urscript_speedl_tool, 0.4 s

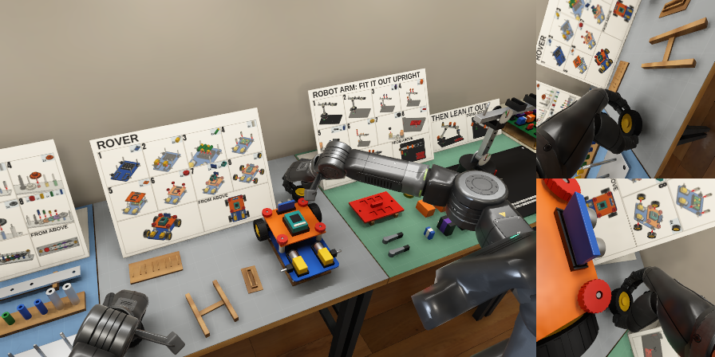R 99 722 802, 17 95 27, -84 0 54, 48, tips 15 13 124, 24 77 126, 6 77 125, -10 42 56, -22 42 51. L -276 720 379, -31 95 1, -5 0 -100, 48, tips 15 -14 124, 24 -77 125, 6 -77 125, -10 -43 56, -22 -42 51. Base. Camera 758, 0 64 77, 100 0 0

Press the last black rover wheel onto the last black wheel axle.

speedl(in_tool([-0.016, -0.045, -0.056, -0.04, 0.33, 0.14]), a=5) # right
rq_move(166) # right
set_thumb([0.000, 0.000, 0.000]) # right
set_index([0.000, 0.000, 0.000]) # right
set_middle([0.000, 0.000, 0.000]) # right
set_ring([0.000, 0.000, 0.000]) # right
set_little([0.000, 0.000, 0.000]) # right
speedl(in_tool([0.031, -0.022, -0.060, 0.04, 0.34, -0.10]), a=5) # left
rq_move(167) # left
set_thumb([0.000, 0.000, 0.000]) # left
set_index([0.000, 0.000, 0.000]) # left
set_middle([0.000, 0.000, 0.000]) # left
set_ring([0.000, 0.000, 0.000]) # left
set_little([0.000, 0.000, 0.000]) # left
set_base([0.000, 0.000, 0.000])
